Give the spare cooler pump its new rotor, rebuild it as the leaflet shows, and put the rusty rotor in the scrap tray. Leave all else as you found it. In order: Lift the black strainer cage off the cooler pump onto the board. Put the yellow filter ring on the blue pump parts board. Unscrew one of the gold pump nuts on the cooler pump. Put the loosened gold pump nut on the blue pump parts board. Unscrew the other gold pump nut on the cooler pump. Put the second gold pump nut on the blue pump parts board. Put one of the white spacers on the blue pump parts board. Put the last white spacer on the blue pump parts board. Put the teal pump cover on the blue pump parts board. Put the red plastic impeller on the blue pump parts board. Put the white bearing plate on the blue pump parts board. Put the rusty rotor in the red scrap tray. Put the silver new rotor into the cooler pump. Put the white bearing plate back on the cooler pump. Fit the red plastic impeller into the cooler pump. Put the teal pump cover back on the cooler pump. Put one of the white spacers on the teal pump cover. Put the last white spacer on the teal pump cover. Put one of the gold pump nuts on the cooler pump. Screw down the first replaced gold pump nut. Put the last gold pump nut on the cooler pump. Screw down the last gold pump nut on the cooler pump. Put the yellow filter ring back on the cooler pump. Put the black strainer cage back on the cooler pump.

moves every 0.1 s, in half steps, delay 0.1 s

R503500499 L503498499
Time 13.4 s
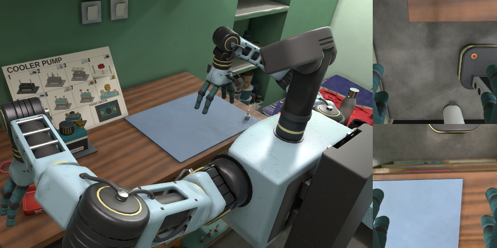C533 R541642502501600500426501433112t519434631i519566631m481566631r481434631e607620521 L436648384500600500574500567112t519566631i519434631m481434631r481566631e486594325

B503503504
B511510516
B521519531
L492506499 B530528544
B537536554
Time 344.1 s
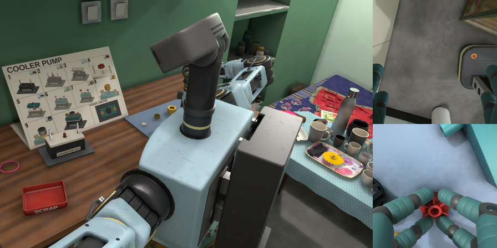C533 R523698565500600501512501401006t520489628i519511629m481509629r481490629e575615515 L401648327500600500544500590112t519566631i519434631m481434631r481566631e469592291

Rt499480502i500522502m500523502r500477502
Rt499491501i500512501m500513501r500487501
Rt499497500r500495500
Ri500501500
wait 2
R501488498
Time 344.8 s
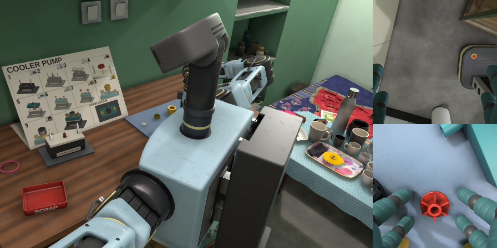C533 R523698565500600501512501401050t519467631i519533631m481533631r481467631e575615515 L401648327500600500544500590112t519566631i519434631m481434631r481566631e469592291

R501472498
R499448497
R496426494
R476418483499498502500
R452422468499492502500
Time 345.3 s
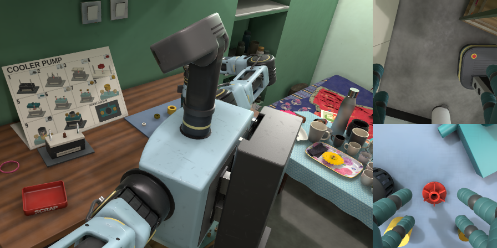C533 R522688564500600502512501401050t519467631i519533631m481533631r481467631e576613514 L401648327500600500544500590112t519566631i519434631m481434631r481566631e469592291

R427438453498486499500
R410456443498484499500
R401468437500482500500
R398476434500482500500
R400476435500482500500
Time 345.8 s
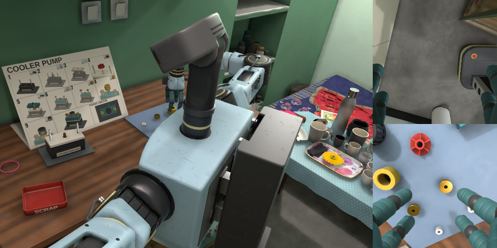C533 R504676553500600501522501403050t519467631i519533631m481533631r481467631e572615516 L401648327500600500544500590112t519566631i519434631m481434631r481566631e469592291

R400476435497482501500
R402476436497482501500
R400478435499482502500
R400478435500482500500
R400478435500482500500e405530515
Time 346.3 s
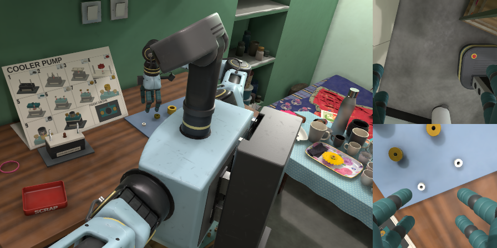C533 R481671539500600501536501407050t519467631i519533631m481533631r481467631e558624523 L401648327500600500544500590112t519566631i519434631m481434631r481566631e469592291

R402478436500482500500
R403478434499482502500
R403480434499482502500
R402480436499482502500
R402480436502482501500
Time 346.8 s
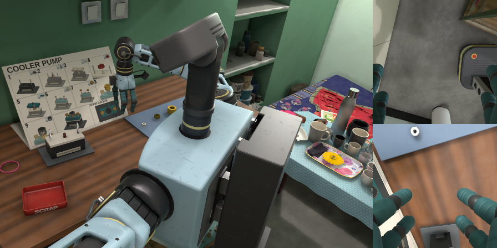C533 R459667525500600501549500413050t519467631i519533631m481533631r481467631e535630525 L401648327500600500544500590112t519566631i519434631m481434631r481566631e469592291

R400480435501482503500e394488475
R400488435501484503500e401484469
R403496434499486502500
R405508432
R408518431
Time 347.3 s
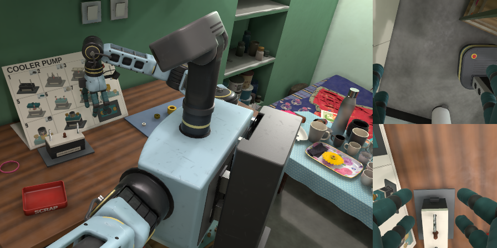C533 R436664511501600500559500419050t519467631i519533631m481533631r481467631e511628519 L401648327500600500544500590112t519566631i519434631m481434631r481566631e469591291

R413526433
R421530436501500503500
R434528447
R451522459
R471514475
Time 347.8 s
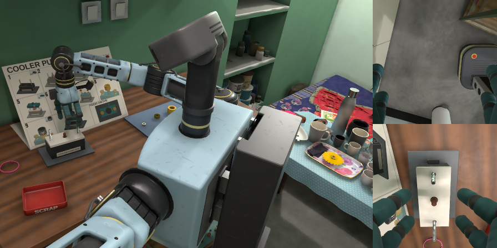C533 R417670497501600501560500420050t519467631i519533631m481533631r481467631e492628507 L401648327500600500544500590112t519566631i519434631m481434631r481566631e470591291

R487508489
hold
hold
hold
hold
hold
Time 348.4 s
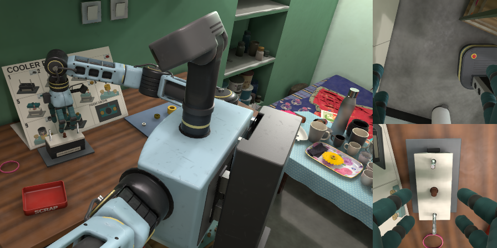C533 R414671495500600501560501420050t519467631i519533631m481533631r481467631e489629503 L401648327500600500544500590112t519566631i519434631m481434631r481566631e470591291

hold
R505500504
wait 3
Rt500499500i500501500m500501500r500499500
R502504501t500488500i500512500m500512500r500488500
R503512499
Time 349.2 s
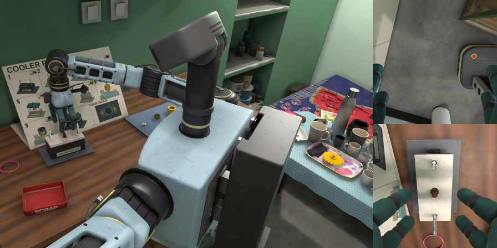C533 R414671495500600501560501420050t519467631i519533631m481533631r481467631e489629504 L401648327500600500544500590112t519566631i519434631m481434631r481566631e470591291

R502524501
R502532501
R504536501
R504538501
R504538501
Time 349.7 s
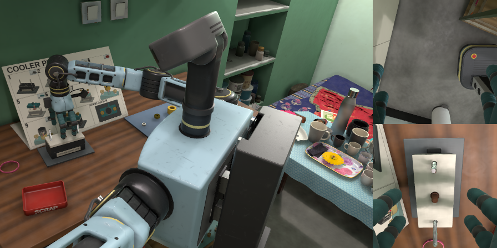C533 R414677495500600501560501420073t519455631i519544631m481545631r481456631e490631504 L401648327500600500544500590112t519566631i519434631m481434631r481566631e470591291

R502538501
R503532499
R503524499
hold
hold
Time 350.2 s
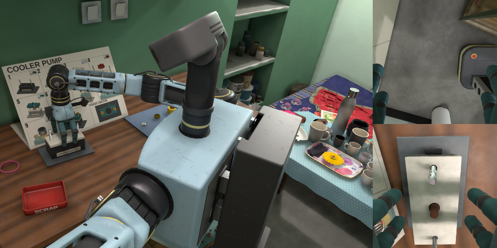C533 R414684495500600501560501420074t519455631i519545631m481545631r481455631e490634503 L401648327500600500544500590112t519566631i519434631m481434631r481566631e470591291

hold
R504500501
hold
Rt500505500i500494500m500495500r500505500
hold
Rt500505500r500505500
Rt500505500i500495500m500495500r500505500
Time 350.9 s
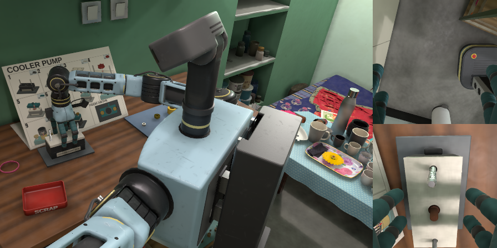C533 R414685495500600501560501420067t519458631i519541631m481542631r481458631e490635503 L401648327500600500544500590112t519566631i519434631m481434631r481566631e470591291

Rt500505500i500495500m500495500r500505500
Rt500505500i500495500m500495500r500505500
Rt500505500i500495500m500495500r500505500
Rt500500499i500495500m500495500r500505500
Rt500501500i500498500m500498500r500502500
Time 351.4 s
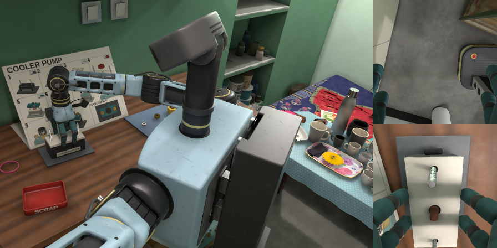C533 R414685495500600501560501420056t519464631i519535631m481536631r481464631e490635503 L401648327500600500544500590112t519566631i519434631m481434631r481566631e470591291

Rt500506499i500491499m500492499r500508499
Rt500512499i500485498m500485498r500516498
Rt500514498i500480496m500481496r500520496
Rm500481496
Rt500512498
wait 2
R502498501
R502494501
R502492501
R502490501
R503490499
R503488499
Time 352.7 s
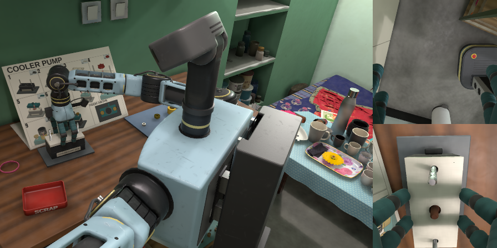C533 R414685495500600501560501420053t519466631i519534631m481535631r481466631e490634503 L401648327500600500544500590112t519566631i519434631m481434631r481566631e470591291

R502486501
R504486501
R504488501
hold
hold
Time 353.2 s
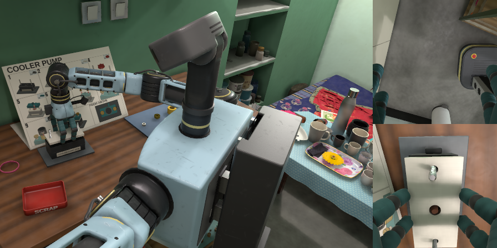C533 R414682495500600501560501420053t519466631i519534631m481535631r481466631e490633503 L401648327500600500544500590112t519566631i519434631m481434631r481566631e470591291

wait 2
R502496501
R502492501
R502488501
R504486501
R504484501
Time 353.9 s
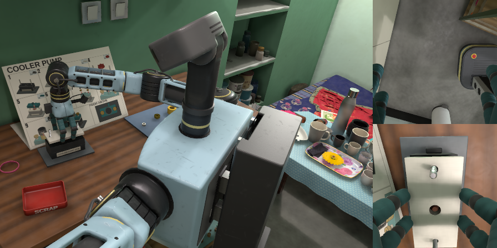C533 R414681495500600501560501420053t519466631i519534631m481535631r481466631e490633503 L401648327500600500544500590112t519566631i519434631m481434631r481566631e470591291

R504484501
R502484501
R502484501
R502484501
R502484501
